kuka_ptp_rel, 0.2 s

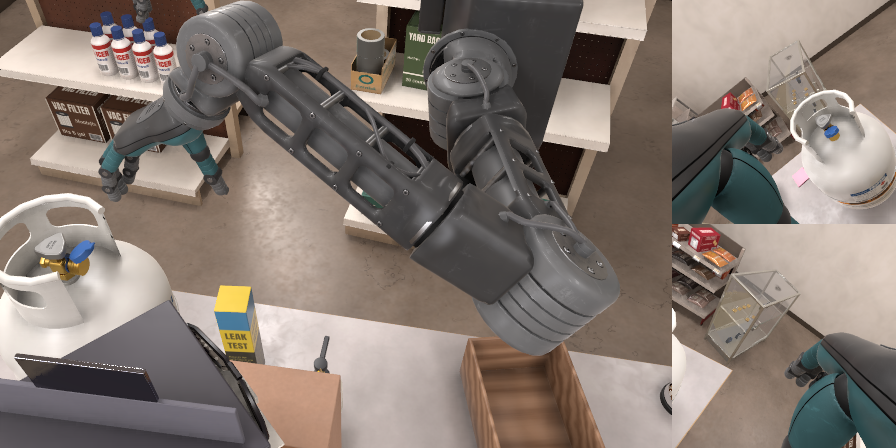R joints 112 14 -86 92 -105 91 -102, 527 57 681, 0 0 -100, 100 0 0, 96, tips 15 -12 123, 21 106 124, 4 106 125, -13 107 122. L joints 81 108 -50 124 98 -80 21, 374 455 684, 0 0 -100, -100 0 0, 96, tips 23 8 125, 21 -107 124, 4 -108 125, -13 -107 121. Torso joints 758. Base. Camera 87 926 1152, 13 -68 -72, -98 -18 -1

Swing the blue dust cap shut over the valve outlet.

L: GRIP(61.5)
L: SET_thumb({thumb_x 33.5, thumb_y -61.2, thumb_z -29.5})
L: SET_index({index_x 4.1, index_y -24.1, index_z -19.4})
L: SET_middle({middle_x 0.0, middle_y -26.5, middle_z -10.1})
L: SET_ring({ring_x -3.0, ring_y -18.3, ring_z -8.2})
